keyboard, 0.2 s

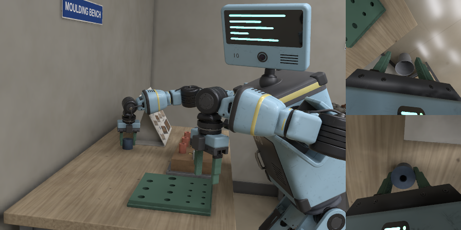R -203 513 1796, -3 98 19, 98 -1 22, 53. L 112 348 941, 0 100 0, 53 0 -85, 65. Base. Camera 519, 1 19 98, 100 -6 0

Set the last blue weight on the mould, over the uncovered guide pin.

R> r18 x10
